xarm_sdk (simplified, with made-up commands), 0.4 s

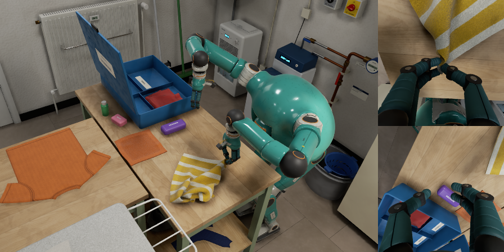R 427 -171 972, 0 0 -100, 63 78 0, 39, tips 0 -29 146, 12 28 147, -12 27 147. L 410 128 861, 0 -1 -100, 19 -98 1, 0, tips 0 6 143, 12 -8 145, -12 -7 144. Base. Camera 1048 989 1925, -34 -68 -64, -91 42 4
right.set_servo_cartesian([426.7, -170.6, 971.8, -179.9, 0.2, 141.0])
right.set_gripper_position(264)
right.move_thumb(0.0, -28.8, 145.6)
right.move_index(11.5, 27.8, 146.7)
right.move_middle(-11.5, 27.2, 146.6)
left.set_servo_cartesian([409.9, 128.4, 861.4, 179.7, 0.3, 11.1])
left.set_gripper_position(0)
left.move_thumb(0.0, 6.4, 142.6)
left.move_index(11.5, -7.7, 144.6)
left.move_middle(-11.5, -6.5, 144.1)
base.move(0.0, 0.0, 0.0)

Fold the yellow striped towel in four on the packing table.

right.set_servo_cartesian([464.9, -115.3, 945.9, -180.0, 0.1, 140.3])
right.set_gripper_position(265)
right.move_thumb(0.0, -28.7, 145.9)
right.move_index(11.5, 26.8, 146.7)
right.move_middle(-11.5, 27.5, 146.7)
left.set_servo_cartesian([408.9, 130.0, 855.5, 179.7, 0.2, 18.9])
left.move_thumb(0.0, -17.3, 127.0)
left.move_index(11.5, 13.2, 133.6)
left.move_middle(-11.5, 11.2, 134.7)
